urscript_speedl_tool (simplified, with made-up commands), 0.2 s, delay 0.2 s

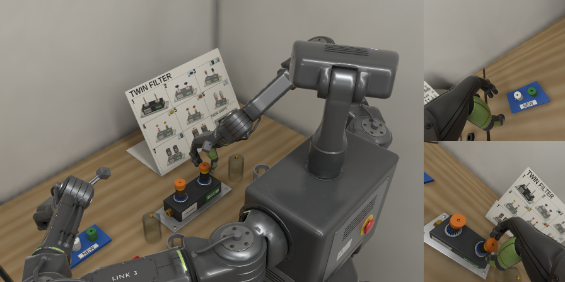R -17 917 1035, 0 100 0, -75 0 66, 36, tips 14 21 124, 24 71 125, 7 72 125, -10 42 57, -22 42 51. L -365 891 763, 0 100 0, 84 0 -55, 47, tips 15 -16 124, 24 -78 125, 6 -77 125, -10 -40 66, -22 -39 60. Base. Camera 1862, 0 62 78, 100 -1 0

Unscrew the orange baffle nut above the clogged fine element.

right: speedl(in_tool([0.003, -0.002, -0.002, 0.00, 0.03, 2.01]), a=5)
right: rq_move(150)
right: set_thumb([0.000, 0.000, 0.000])
right: set_index([0.000, 0.000, 0.000])
right: set_middle([0.000, 0.000, 0.000])
right: set_ring([0.000, -0.001, 0.006])
right: set_little([-0.004, 0.001, 0.009])
left: speedl(in_tool([-0.002, -0.001, 0.001, 0.00, 0.00, 0.00]), a=5)
left: rq_move(130)
left: set_thumb([0.000, 0.000, 0.000])
left: set_index([0.000, 0.000, 0.000])
left: set_middle([0.000, 0.000, 0.000])
left: set_ring([0.000, 0.000, 0.000])
left: set_little([0.000, 0.000, 0.000])
set_base([0.000, 0.000, 0.00])
